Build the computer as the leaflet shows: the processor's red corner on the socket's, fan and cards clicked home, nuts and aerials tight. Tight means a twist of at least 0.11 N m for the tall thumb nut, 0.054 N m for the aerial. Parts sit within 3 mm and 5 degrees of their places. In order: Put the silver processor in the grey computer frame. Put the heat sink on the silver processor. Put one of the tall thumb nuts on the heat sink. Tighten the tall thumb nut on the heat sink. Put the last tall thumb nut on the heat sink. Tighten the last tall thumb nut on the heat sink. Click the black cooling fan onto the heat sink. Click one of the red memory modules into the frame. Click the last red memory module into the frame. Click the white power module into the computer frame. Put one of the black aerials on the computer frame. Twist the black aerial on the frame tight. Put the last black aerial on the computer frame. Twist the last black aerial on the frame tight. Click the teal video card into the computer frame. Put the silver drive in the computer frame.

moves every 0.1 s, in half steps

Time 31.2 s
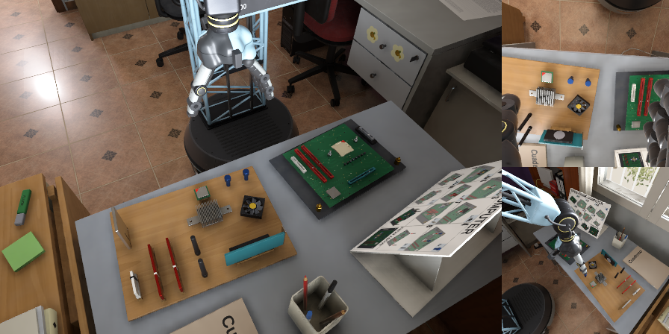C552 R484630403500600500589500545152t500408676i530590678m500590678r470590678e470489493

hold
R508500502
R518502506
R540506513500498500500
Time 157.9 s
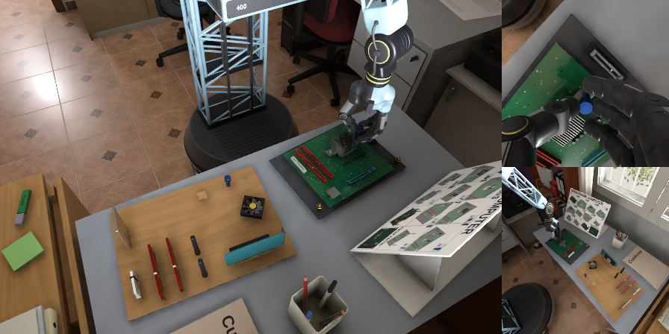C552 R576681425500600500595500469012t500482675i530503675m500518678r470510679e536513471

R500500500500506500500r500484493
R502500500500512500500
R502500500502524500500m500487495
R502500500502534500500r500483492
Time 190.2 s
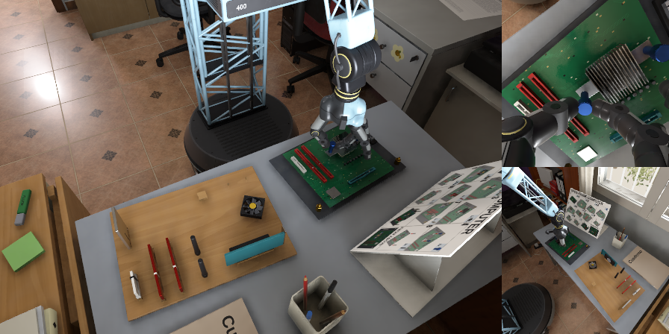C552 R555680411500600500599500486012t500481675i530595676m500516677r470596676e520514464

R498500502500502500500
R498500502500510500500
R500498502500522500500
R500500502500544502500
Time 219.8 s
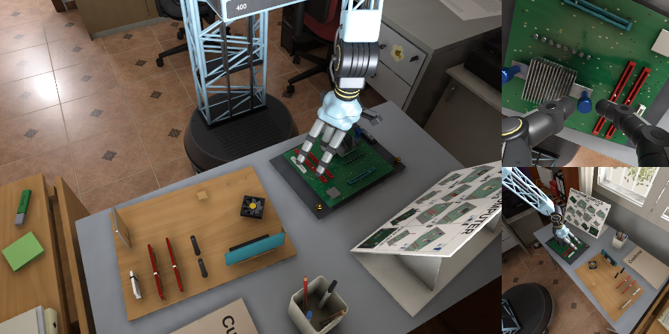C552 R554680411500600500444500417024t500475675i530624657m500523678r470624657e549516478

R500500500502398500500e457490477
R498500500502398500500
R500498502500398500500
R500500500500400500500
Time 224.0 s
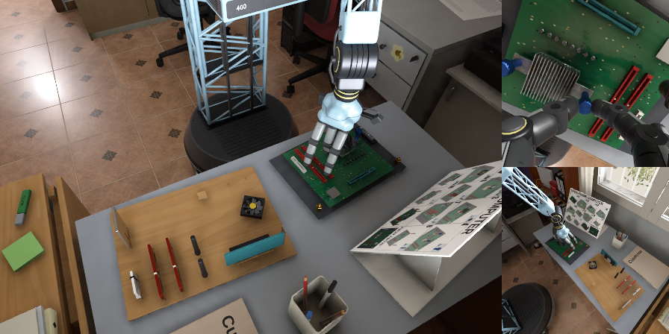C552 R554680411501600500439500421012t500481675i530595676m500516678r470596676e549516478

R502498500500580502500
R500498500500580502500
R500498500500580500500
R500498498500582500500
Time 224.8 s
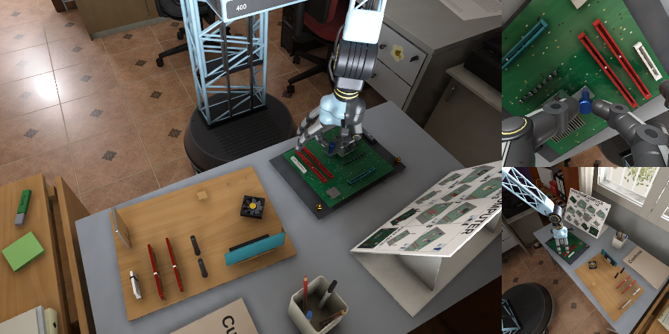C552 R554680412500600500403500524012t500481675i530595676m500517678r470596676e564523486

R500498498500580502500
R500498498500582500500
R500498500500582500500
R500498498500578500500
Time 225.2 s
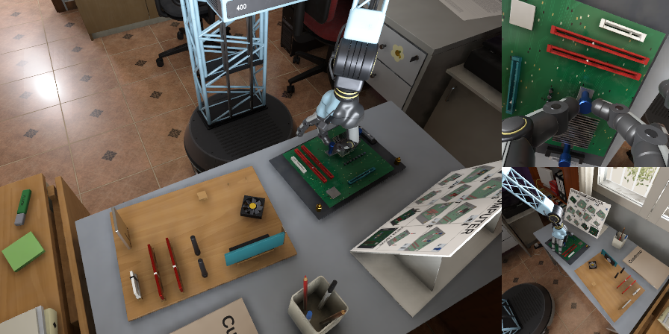C552 R554680412500600500432500573012t500481675i530595676m500517678r470596676e572528490

R500500498500572500500
R500498498498556500500
R500498500500536500500m500482492r500499500
R500498498500518500500
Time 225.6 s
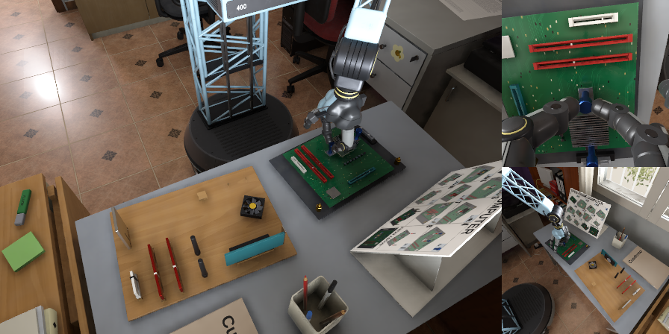C552 R555680412500600500462500592012t500481675i530595676m500517678r470595676e577532493

hold
hold
R500496500t500507497m500486494
Rt500503499m500494498
R500496500t500499500m500501500
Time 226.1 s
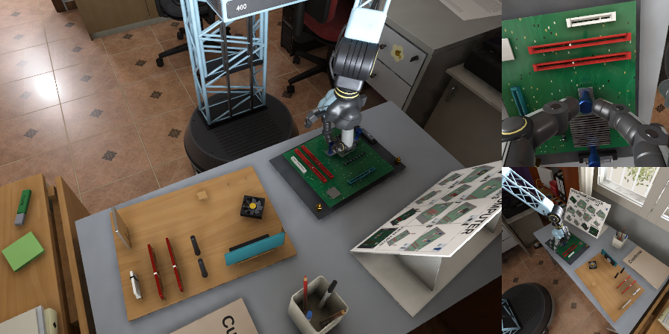C552 R555680411500600500463500593013t500481675i530595676m500518678r470595676e577532493

R500496500500496500500
R500496500500486500500t500499500
R498498500500472500500t500499500m500500499
R498500500500446500500t500497500m500502500
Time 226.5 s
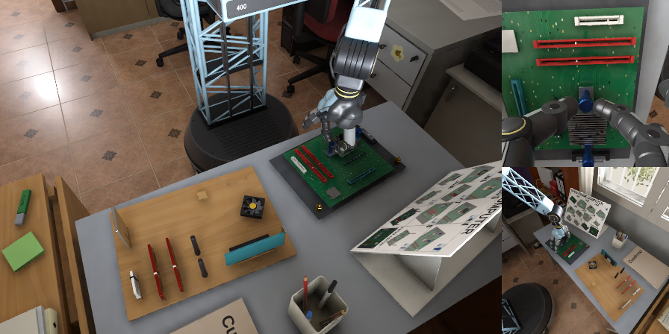C552 R555679411500600500451500587017t500480675i530595676m500520678r470595676e576530492

R498500500500422500500t500496500m500503500e474480485
R500500502500406500500t500498500m500503500
R500500500500402500500t500498500i500514493r500514493
R500500500500400500500i500520489r500520489
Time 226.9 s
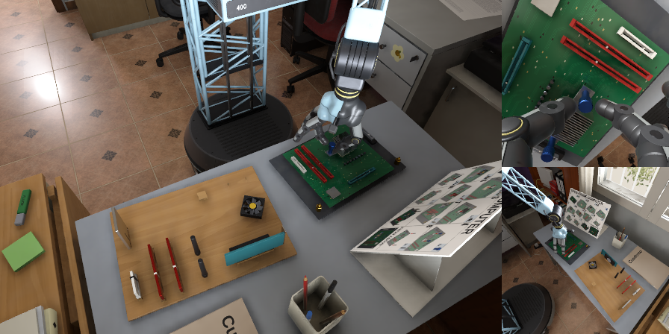C552 R555680412500600500411500546022t500477675i530598675m500522678r470598675e569526489

R500498500500400500500t500498501i500520488
R500498500500398500500i500516489r500515489
R500498500500398500500i500511492r500512491
R498500500500398500500r500509493
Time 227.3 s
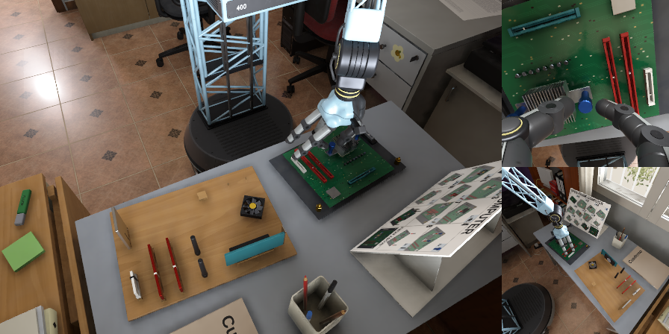C552 R554680411500600500406500467024t500475676i530623659m500523678r470622659e560520484

R500500500500398500500i500503497
R500500502500398500500r500501499
R500500500502398500500i500503497r500502498
R500498500502398500500
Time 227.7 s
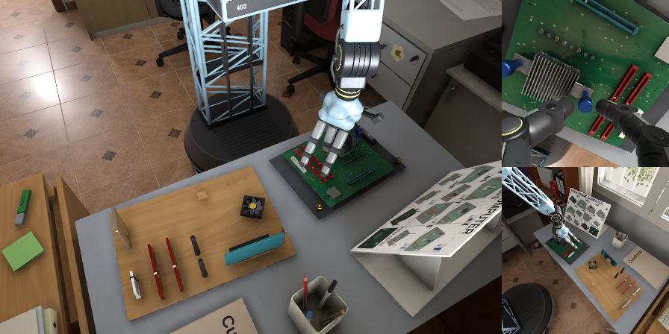C552 R554680411499600500445499417025t500475676i530621660m500523678r470623659e550516479

R500500500502398498500e453488477
R500498500500398498500
R498498500500398500500i500504496
R498500500500398500500
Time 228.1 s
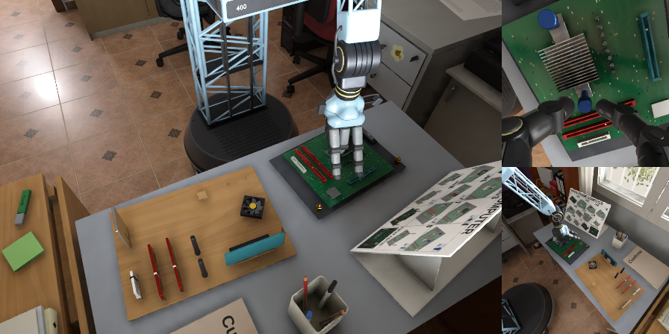C552 R555679411500600500524500403025t500475676i530622659m500523678r470623659e540514474

R500502500502400500500
R500500500500400500500
R500498500500398500500i500503497
R498498500500402498500
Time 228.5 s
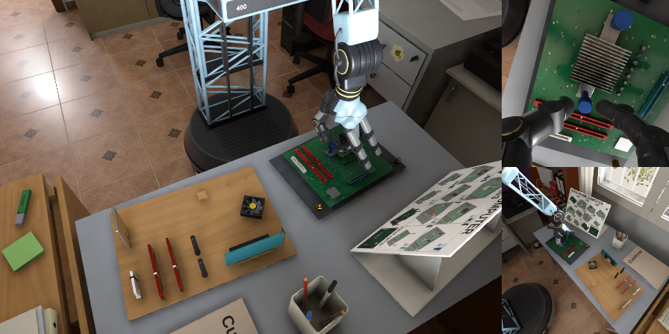C552 R555680412499600500577500436025t500475676i530622659m500523678r470623659e531513469

R498500500502408500500
R500500500500430500500i500505496
R502498502500454500500
R500498500500478500500i500502498
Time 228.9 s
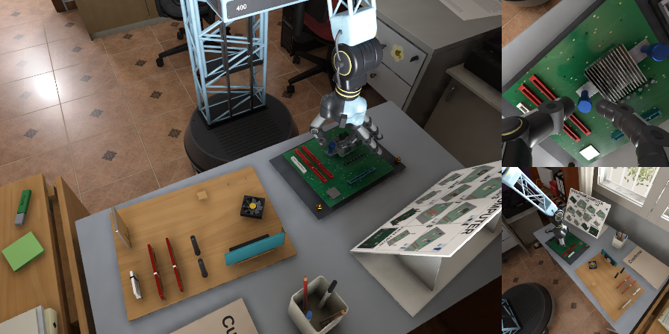C552 R555679412500600500598500483025t500475676i530624657m500523678r470623659e524513466

hold
hold
hold
R498502500t500502500m500498500r500502498
R498506500t500505500m500494500
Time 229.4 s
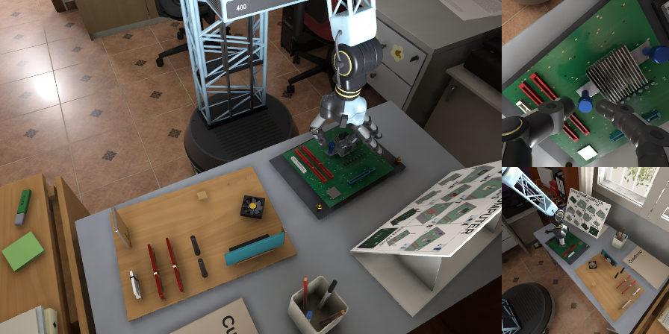C552 R555679411500600500599500486024t500475676i530625657m500523678r470623659e523513466

Rt500505500
Rt500505500m500494500
R500500500t500505500m500499500
Rt500501500m500498499
Rt500509496i500497503m500484493r500501499
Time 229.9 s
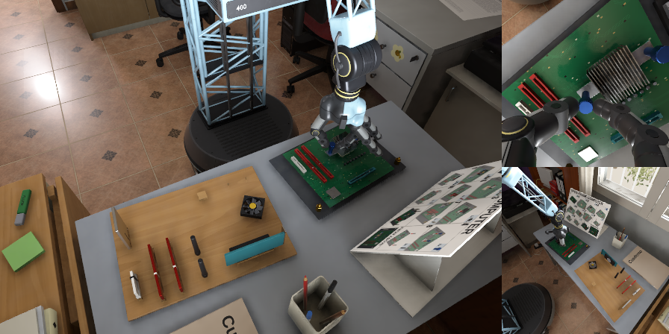C552 R554680411500600500599500486015t500480676i530625657m500519679r470622659e523513465

Rt500517492i500493506m500471486r500497502
Rt500524489i500493506m500462480r500494505
Rt500523489i500492506r500493506
Ri500492506r500494504
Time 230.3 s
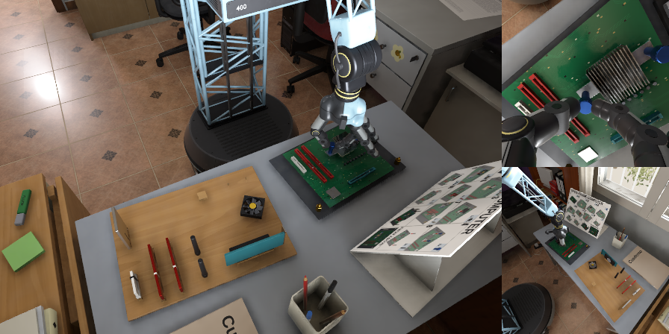C552 R554680411500600500599500486011t500482675i530617663m500516678r470614666e523514465

R500498500500508500500i500492506m500464481r500495503
R500498500500518500500i500492505r500495503
R500498500500534500500i500492505r500493504
R500498500500548500500i500493504r500492504
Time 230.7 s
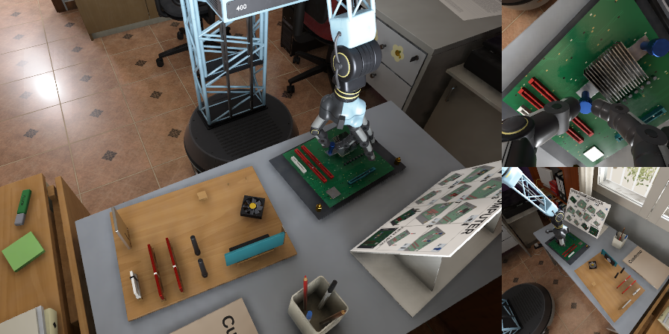C552 R554680411500600500597500478011t500482675i530608670m500516678r470608670e525514466

R500498500500558500500i500493504r500493504
R500500500500564500500i500494503r500494503
R500500500500566500500i500495502r500494503
R500500500500566500500
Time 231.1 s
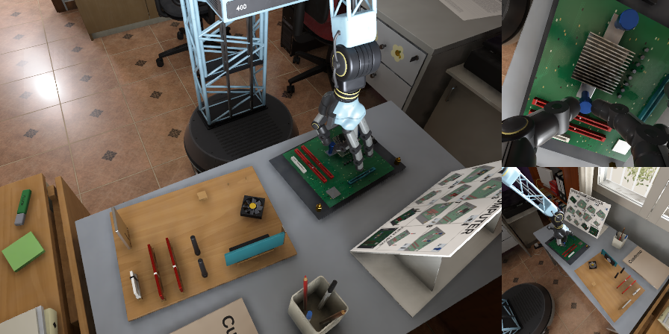C552 R554680411500600500576500435011t500482675i530599674m500516678r470598675e530514468

R500500500500564500500i500496502r500496501
R500500500500564500500
R500500500500566500500
R500500500500566500500
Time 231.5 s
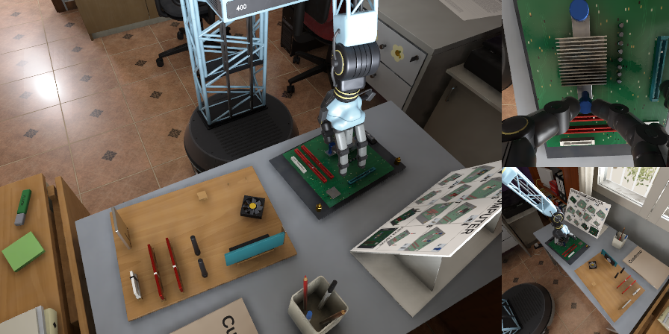C552 R554680411500600500538500408011t500482675i530595676m500516678r470594676e536514471

R502500500500562500500
R502500500500554502500
R502498500500540502500
R502498498500526500500
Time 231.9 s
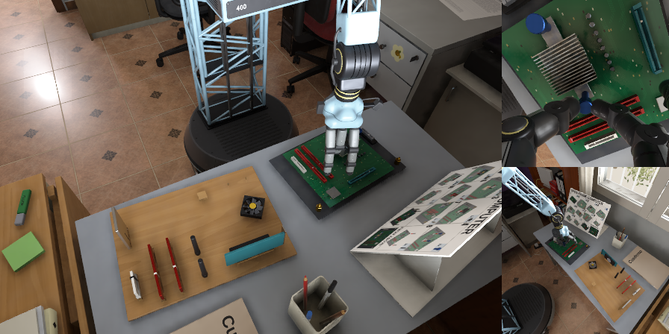C552 R554680411500600500500500400011t500482675i530595676m500516678r470594676e541515474

R500498498500512500500
R500498498500504500500
hold
hold
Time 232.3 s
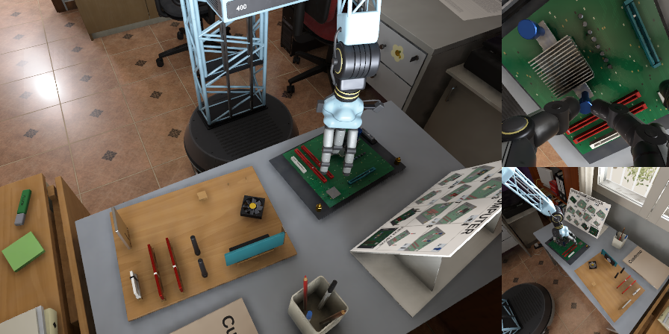C552 R554680411500600500494500400011t500482675i530595676m500516678r470594676e542515474

R500498500500506500500e510500504
R500498500500518500500
R502498500500538500500
R502498500500556500500
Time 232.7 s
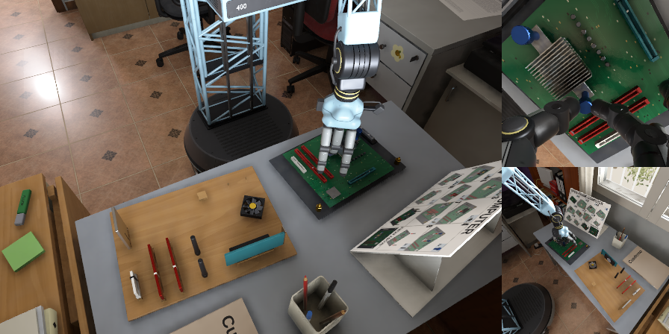C552 R554680411500600500480500402011t500482675i530595676m500516678r470594676e545515475

R502498500500566500500
R502498500500570500500
R500498500500570500500
R502498498500570500500
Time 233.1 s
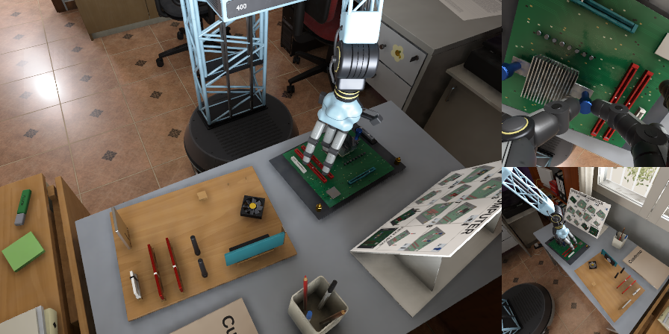C552 R554680412500600500436500423011t500482675i530595676m500516678r470594676e551517479

R500500498500572500500
R500500500500572500500
R500498500500568500500
R500500500500562500500
